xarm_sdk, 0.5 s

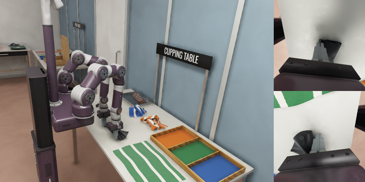R 318 -89 23, 0 0 -100, -100 2 0, 0. L 316 119 23, 0 0 -100, 100 0 0, 1. Base. Camera -264 -1235 885, 51 78 -36, 85 -52 6
right.set_servo_cartesian([317.8, -88.9, 23.4, 179.9, 0.0, -91.1])
right.set_gripper_position(0)
left.set_servo_cartesian([315.6, 118.8, 23.1, -179.9, 0.1, 90.0])
left.set_gripper_position(10)
base.move(0.0, 0.0, 0.0)

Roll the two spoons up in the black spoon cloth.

right.set_servo_cartesian([322.0, -86.7, 41.0, 179.9, 0.0, -91.1])
right.set_gripper_position(136)
left.set_servo_cartesian([315.6, 118.9, 23.3, -179.9, 0.1, 90.0])
left.set_gripper_position(0)
base.move(-0.1, -0.2, 0.0)
